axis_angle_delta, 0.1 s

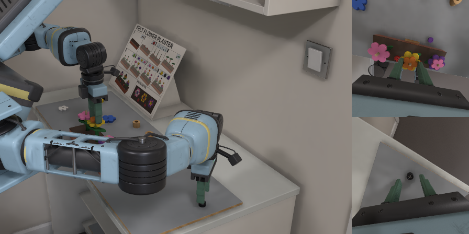R 515 -434 52, 0 0 -100, -84 -55 0, 48. L 448 0 138, 0 0 -100, -16 -99 0, 37. Base. Camera -214 -1161 784, 59 68 -44, 76 -65 1

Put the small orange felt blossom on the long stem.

left position: 0.1 -0.1 -0.2; gripper: 3.2
base: 0.0 0.0 0.0
